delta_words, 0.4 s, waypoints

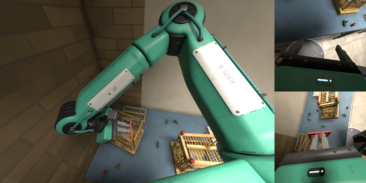R -45 373 195, 64 74 22, 15 17 -98, 11. L -26 724 -28, 60 69 41, 75 -32 -57, 110. Base. Head -10 40. Camera 811, 0 65 76, 100 0 0

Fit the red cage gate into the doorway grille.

R left 75 down 17 near 40 tipnear 19 ccw 25 tipright 7 close 10 L left 2 near 1 tipaway 0 B500500500
